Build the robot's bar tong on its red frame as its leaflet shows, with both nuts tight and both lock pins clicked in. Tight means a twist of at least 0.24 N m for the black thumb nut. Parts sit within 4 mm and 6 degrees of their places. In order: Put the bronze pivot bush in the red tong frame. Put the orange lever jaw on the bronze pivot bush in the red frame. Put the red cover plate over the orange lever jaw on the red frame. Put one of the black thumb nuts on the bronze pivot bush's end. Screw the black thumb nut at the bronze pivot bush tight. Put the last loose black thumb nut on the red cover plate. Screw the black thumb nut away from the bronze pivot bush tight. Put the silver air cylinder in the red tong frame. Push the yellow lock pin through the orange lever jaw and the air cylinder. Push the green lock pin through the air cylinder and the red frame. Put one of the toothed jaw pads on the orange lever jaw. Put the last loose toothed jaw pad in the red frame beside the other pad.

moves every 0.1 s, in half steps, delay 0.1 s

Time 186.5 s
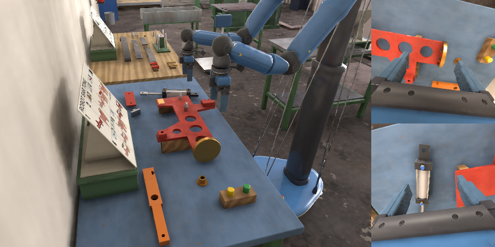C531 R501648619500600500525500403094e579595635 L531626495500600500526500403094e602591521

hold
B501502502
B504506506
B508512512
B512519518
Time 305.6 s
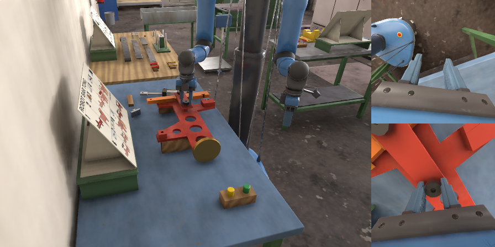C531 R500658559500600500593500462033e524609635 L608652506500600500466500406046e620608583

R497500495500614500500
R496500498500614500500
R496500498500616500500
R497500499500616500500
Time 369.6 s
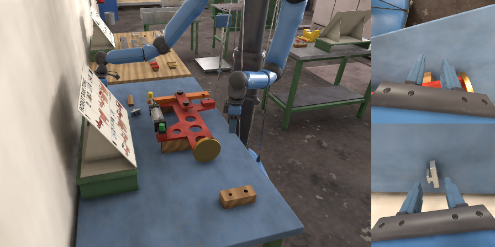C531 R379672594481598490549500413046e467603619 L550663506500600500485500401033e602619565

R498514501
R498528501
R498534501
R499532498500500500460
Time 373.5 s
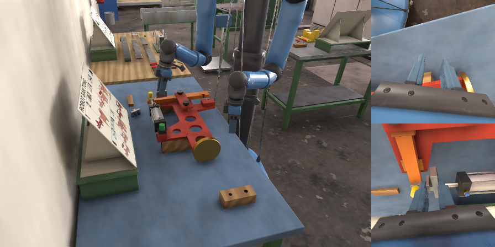C531 R473649571480598492537500407023e527623639 L550663506500600500485500401033e602619565

R614504536499504498500
R610506541500506500500
R609506547502506499500
R607504551501506497500
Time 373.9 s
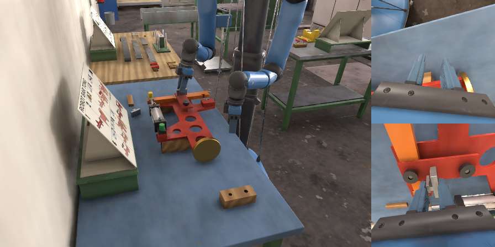C531 R499650579479597493533500406023e529619659 L550663506500600500485500401033e602619565

R601504550
R592508546499502498500
R570516535
R543524521
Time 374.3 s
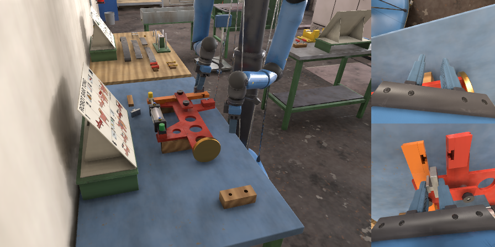C531 R520651590479597493531500405023e513615670 L550663506500600500485500401033e602619565

R521520510
hold
R503500501
hold
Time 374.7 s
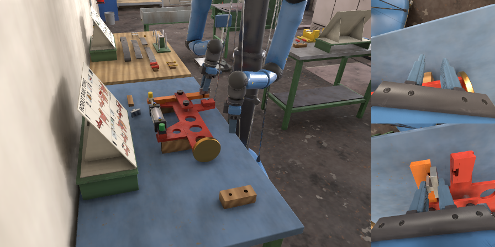C531 R523654592480598493530500405023e511614670 L550663506500600500485500401033e602619565

hold
R499504498500502500500
R496510498501506502500
R496510498499506503500
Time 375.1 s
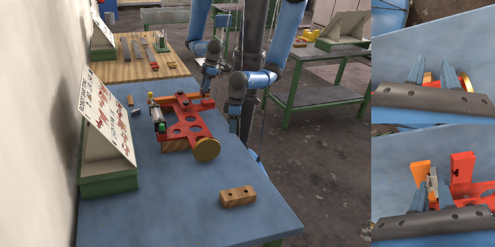C531 R523655592480598494529500404023e511614670 L550663506500600500485500401033e602619565

R499508498
R500508500
R500508500
R500506500
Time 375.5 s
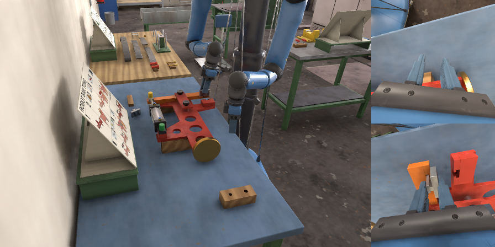C531 R523658592478597494527500404023e511614670 L550663506500600500485500401033e602619565

hold
hold
R500506500
R500514500
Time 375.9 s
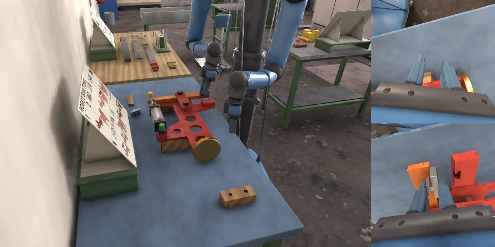C531 R523659592479598494527500404023e511614670 L550663506500600500485500401033e602619565

R500514500500500500500
R500510500500500500514
R500506500500500500511
hold
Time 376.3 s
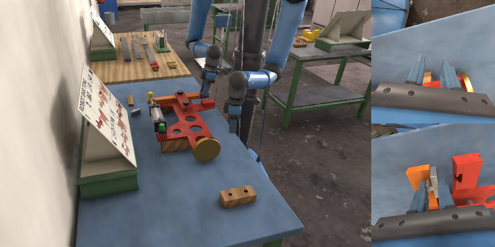C531 R523661592479597494527500404023e511614671 L550663506500600500485500401033e602619565

hold
hold
hold
hold
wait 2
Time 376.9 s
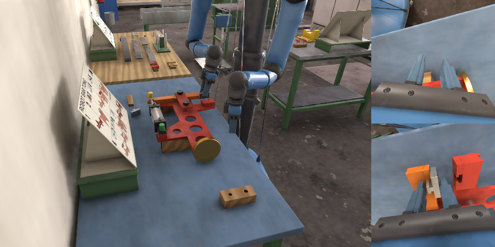C531 R523662592479597494527500404034e511614671 L550663506500600500485500401033e602619565

hold
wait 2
R498480501
R493460500500500500512
R472460495501496497500
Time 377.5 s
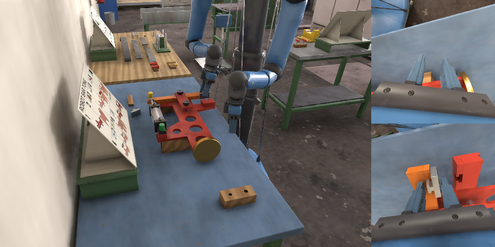C531 R523659592479597494527500404034e511614671 L550663506500600500485500401033e602619565

R449468489502492496500
R432480488502490496500
R423488487502488496500
R418490486502486496500
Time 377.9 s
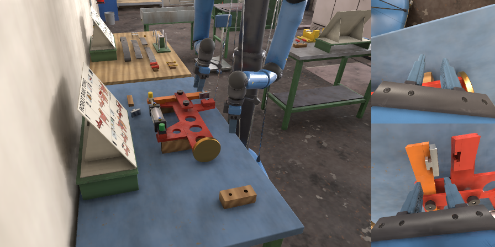C531 R510653590483598494533500406046e528615669 L550663506500600500485500401033e602619565

R411492486502486496500
R405494485502486496500
R396494481504484495500
R384494479504482495500 L500500500
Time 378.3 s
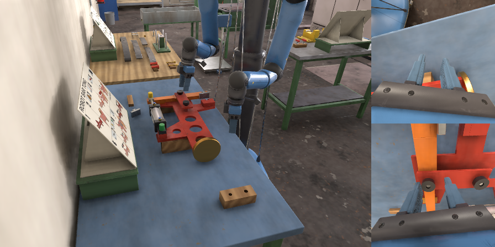C531 R491651586488599494543500410046e536621651 L550663506500600500485500401033e602619565

R379492478501482497500
R379494478498482501500
R382496476499482503500
R387496475502482503500
